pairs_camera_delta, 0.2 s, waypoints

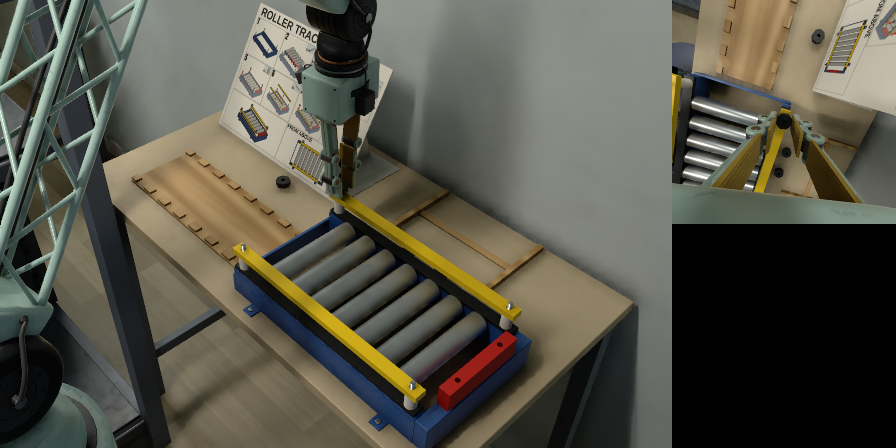R 9 -82 1396, 0 76 65, 60 -52 61, 29. Camera 990, 0 -76 -65

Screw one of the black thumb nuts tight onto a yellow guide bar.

position x=+0 y=+1 z=+2 rotation rx=+0.4 ry=+15.8 rz=+13.6 grip=-8
